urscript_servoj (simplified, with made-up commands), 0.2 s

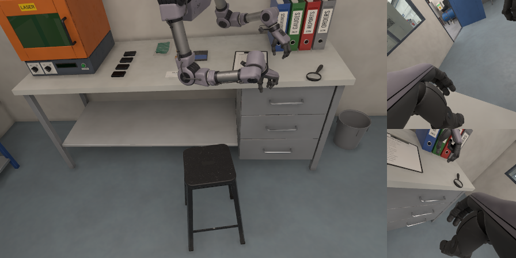R joints 5 5 99 -142 85 122, 436 -101 1012, 0 0 -100, 48 88 1, 38, tips 15 20 124, 23 73 125, 5 74 126, -11 40 66, -27 38 60. L joints -3 26 112 -147 71 170, 435 224 1031, 0 0 -100, -94 34 0, 46, tips 15 -16 125, 23 -77 126, 5 -78 125, -11 -40 66, -27 -37 59. Torso joints 643. Base. Camera 640 -1229 1773, -37 64 -67, 90 42 -9
right: servoj([0.0879, 0.0955, 1.7335, -2.4858, 1.4778, 2.1339])
right: rq_move(153)
right: set_thumb([0.015, 0.020, 0.124])
right: set_index([0.023, 0.073, 0.125])
right: set_middle([0.005, 0.074, 0.126])
right: set_ring([-0.011, 0.040, 0.066])
right: set_little([-0.027, 0.038, 0.060])
left: servoj([-0.0538, 0.4511, 1.9617, -2.5590, 1.2333, 2.9650])
left: rq_move(132)
left: set_thumb([0.015, -0.016, 0.125])
left: set_index([0.023, -0.077, 0.126])
left: set_middle([0.005, -0.078, 0.125])
left: set_ring([-0.011, -0.040, 0.066])
left: set_little([-0.027, -0.037, 0.059])
set_torso([0.643])
set_base([0.000, 0.000, 0.0000])

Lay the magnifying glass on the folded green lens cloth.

right: servoj([0.0874, 0.0928, 1.7346, -2.4903, 1.4794, 2.1337])
right: rq_move(154)
right: set_index([0.023, 0.074, 0.125])
right: set_middle([0.005, 0.073, 0.126])
right: set_ring([-0.011, 0.041, 0.066])
left: servoj([-0.0557, 0.4549, 1.9617, -2.5549, 1.2295, 2.9662])
left: rq_move(131)
left: set_index([0.023, -0.077, 0.125])
left: set_ring([-0.011, -0.040, 0.065])
left: set_little([-0.027, -0.038, 0.059])
set_base([0.004, -0.003, -0.0598])
